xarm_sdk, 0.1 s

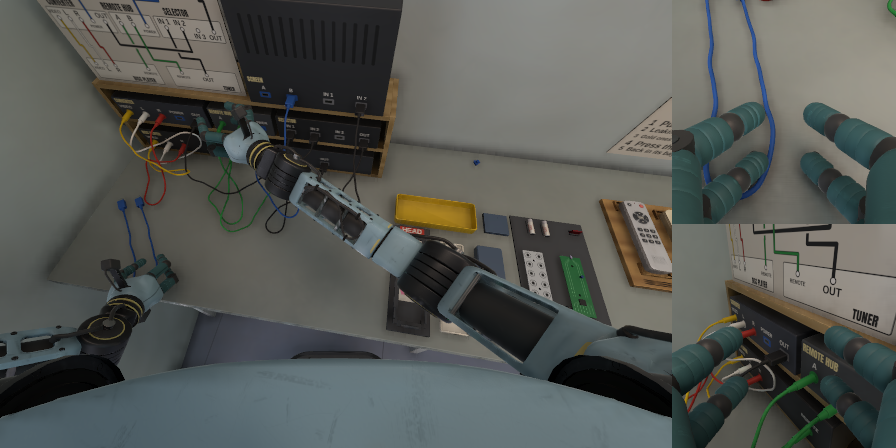R 593 248 1016, 70 72 -4, 72 -70 0, 49, tips 19 -33 131, 19 33 131, -19 33 131, -19 -33 131. L 338 410 828, 78 22 -59, 27 -96 0, 23, tips 19 19 131, 19 -19 131, -19 -18 131, -19 19 131. Base. Head 0 60. Camera 119 3 1414, 49 0 -87, 0 -100 0
right.set_servo_cartesian([592.5, 247.6, 1015.6, -178.4, -87.9, 44.2])
right.set_gripper_position(375)
right.move_thumb(18.6, -32.9, 131.2)
right.move_index(18.6, 32.5, 131.0)
right.move_middle(-18.6, 32.7, 131.2)
right.move_ring(-18.6, -32.6, 130.9)
left.set_servo_cartesian([338.2, 409.9, 827.7, -179.7, -54.0, 15.4])
left.set_gripper_position(173)
left.move_thumb(18.5, 19.4, 131.1)
left.move_index(18.6, -19.5, 130.9)
left.move_middle(-18.6, -18.3, 131.2)
left.move_ring(-18.6, 19.3, 130.9)
base.move(0.0, 0.0, 0.0)
head.move(0.1, 60.3)

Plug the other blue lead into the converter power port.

right.set_servo_cartesian([592.6, 247.4, 1015.5, -178.5, -87.9, 44.3])
right.set_gripper_position(376)
right.move_thumb(18.6, -32.6, 131.2)
right.move_index(18.6, 32.0, 131.0)
right.move_middle(-18.6, 32.4, 131.2)
right.move_ring(-18.6, -32.5, 130.9)
left.set_servo_cartesian([340.1, 410.8, 835.8, -179.7, -54.0, 15.4])
left.move_index(18.6, -19.4, 131.0)
left.move_middle(-18.6, -17.6, 131.1)
left.move_ring(-18.6, 19.6, 131.0)
base.move(0.1, -0.1, 0.0)
